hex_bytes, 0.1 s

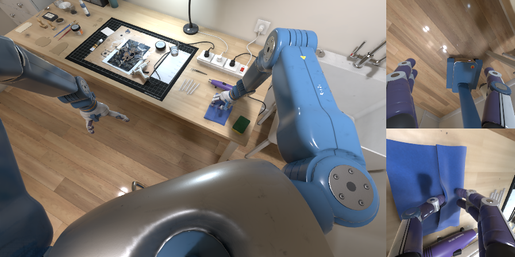R 140 792 507, -42 89 16, -84 -45 32, 21, tips 0 -19 145, 12 18 147, -12 18 147. L -360 634 310, 0 100 0, 95 0 31, 126, tips 0 75 145, 12 -74 147, -12 -74 147. Camera 1584, 1 91 42, 100 -1 0

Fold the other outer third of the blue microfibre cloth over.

7FE7CD7A78867F981AD5B800800800800800800800800800800800800800800800000800800800800800800800800800
